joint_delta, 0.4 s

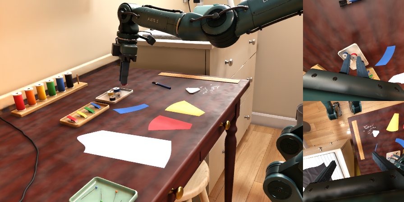R joints 101 4 -80 71 -83 104 -111, 479 32 280, 0 0 -100, 0 100 0, 110. L joints 63 18 -35 44 29 -91 54, 651 309 54, 15 15 -98, -72 70 0, 18. Torso joints 317. Camera 90 1022 352, 50 -77 -39, -86 -51 -7

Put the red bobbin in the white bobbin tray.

R500499500499500500500500 L484494502460498552482495
